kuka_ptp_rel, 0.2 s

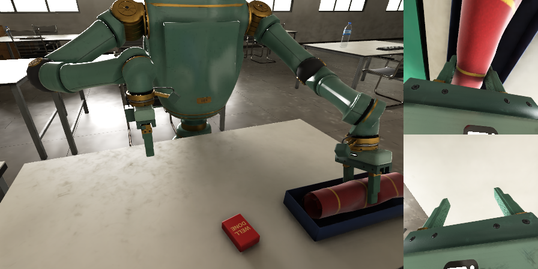R joints 53 55 -55 126 111 -124 14, 386 -248 134, 0 0 -100, 100 0 0, 90. L joints 63 21 -50 54 66 -84 -44, 673 244 52, 33 -1 -95, -94 2 -33, 52. Torso joints 304. Base. Camera 951 -273 461, -83 27 -48, 32 95 0

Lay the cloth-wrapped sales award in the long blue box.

L: PTP_REL {A1 -0.91, A2 0.86, A3 0.12, A4 2.06, A5 0.86, A6 -1.62, A7 1.28}
L: GRIP(47.5)
